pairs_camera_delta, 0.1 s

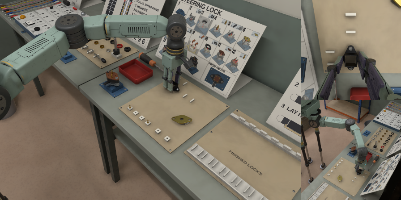R 91 -72 1037, 1 73 68, -75 45 -48, 41. Base. Camera 682, 0 -73 -68

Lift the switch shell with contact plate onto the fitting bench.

position x=-2 y=-10 z=-9 | base forward=+0 left=+0 turn_left=+0.0
